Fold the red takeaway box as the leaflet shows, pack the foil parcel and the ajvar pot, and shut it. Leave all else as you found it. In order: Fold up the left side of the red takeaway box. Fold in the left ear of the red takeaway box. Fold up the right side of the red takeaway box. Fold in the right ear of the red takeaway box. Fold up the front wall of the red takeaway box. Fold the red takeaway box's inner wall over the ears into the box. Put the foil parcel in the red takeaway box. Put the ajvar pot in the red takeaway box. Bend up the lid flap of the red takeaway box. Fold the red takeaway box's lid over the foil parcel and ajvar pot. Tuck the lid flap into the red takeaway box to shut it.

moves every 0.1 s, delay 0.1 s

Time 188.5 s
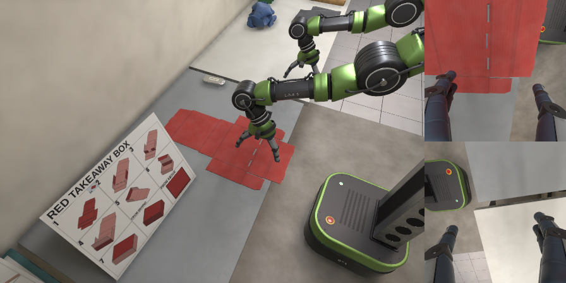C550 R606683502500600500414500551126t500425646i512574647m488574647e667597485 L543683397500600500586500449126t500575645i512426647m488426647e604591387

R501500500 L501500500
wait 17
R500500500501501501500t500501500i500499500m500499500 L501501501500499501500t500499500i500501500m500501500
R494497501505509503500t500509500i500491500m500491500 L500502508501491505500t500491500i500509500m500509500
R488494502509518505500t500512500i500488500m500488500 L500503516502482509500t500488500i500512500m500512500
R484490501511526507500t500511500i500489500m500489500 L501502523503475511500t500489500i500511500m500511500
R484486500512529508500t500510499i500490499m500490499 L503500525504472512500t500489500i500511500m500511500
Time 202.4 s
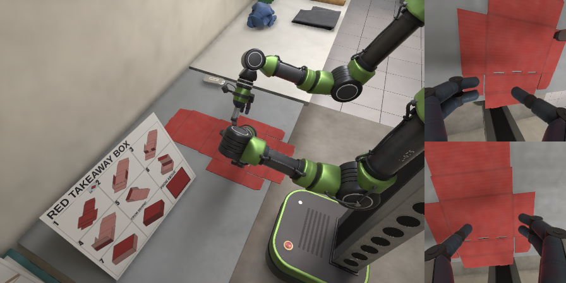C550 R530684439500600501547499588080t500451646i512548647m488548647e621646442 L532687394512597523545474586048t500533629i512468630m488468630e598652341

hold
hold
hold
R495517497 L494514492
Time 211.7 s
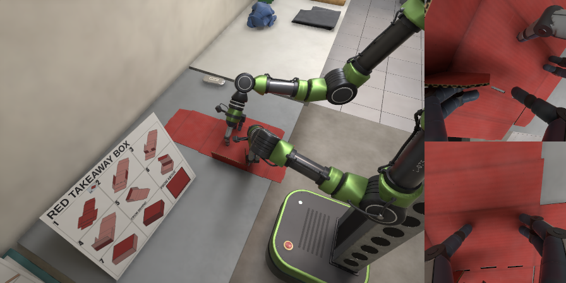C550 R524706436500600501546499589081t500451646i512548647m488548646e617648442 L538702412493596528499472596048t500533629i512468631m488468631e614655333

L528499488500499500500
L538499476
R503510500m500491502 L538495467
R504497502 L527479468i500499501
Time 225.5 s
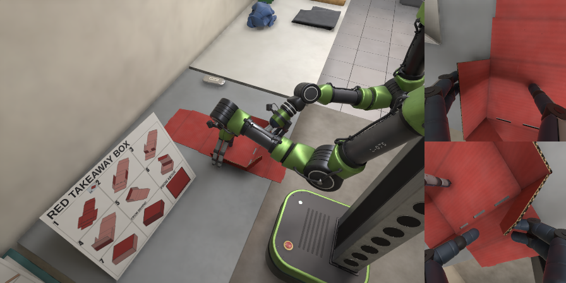C550 R560698422472595489579529554048t500467629i512531630m488532631e675653438 L514703409489598481544522587116t500567646i512434647m488434647e582650355

hold
Lt500507498
hold
R499501501
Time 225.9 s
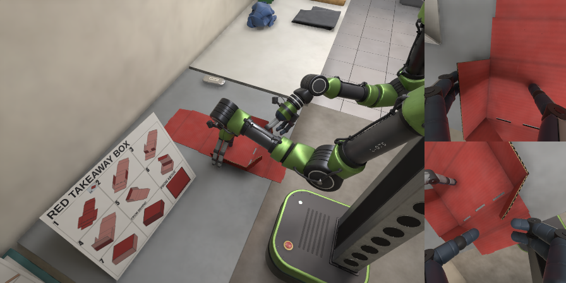C550 R562691423472596489579529554048t500467629i512531630m488532631e677652437 L514703409489598481544522587116t500567645i512434647m488434647e582650355

R499499501
R498485501 Lt500507498
R496470501
R496470501
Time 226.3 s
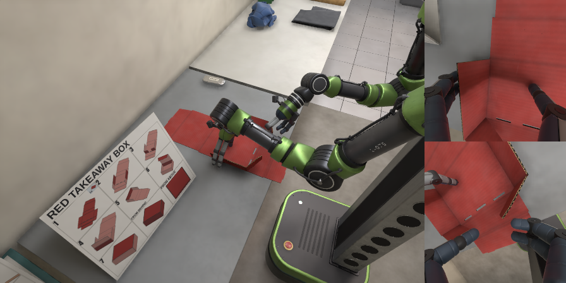C550 R562688423472596489579529554048t500467629i512531630m488532631e677652437 L514703409489598481544522587116t500567645i512434647m488434647e582650355

R497481501 Lt500507498
hold
hold
hold
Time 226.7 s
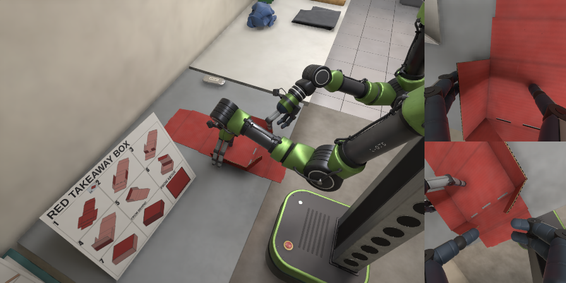C550 R562681423472596489579529554048t500467629i512532630m488532631e675653438 L514703409489598481544522587116t500567645i512434647m488434647e582650355

hold
R503503501505491499500t500493510i500508510m500508509
R508504501511481498500t500486516i500516516m500516516
R512505501515473498500m500514513 Lt500507499
R513506502516470498500t500491507i500508507
